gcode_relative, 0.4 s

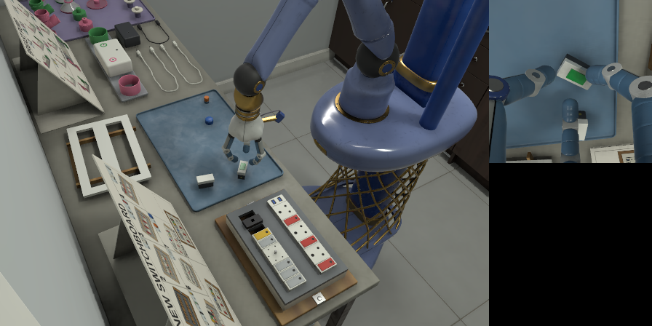R 460 -1 70, 0 0 -100, 64 77 0, 35, tips 0 -25 147, 22 13 146, -22 13 147. Base. Camera 891 677 927, -36 -57 -74, -87 49 5

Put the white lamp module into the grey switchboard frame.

G91 G1 X-0.5 Y-0.3 Z-5.2 A0.0 B0.2 C0.3 S35.2
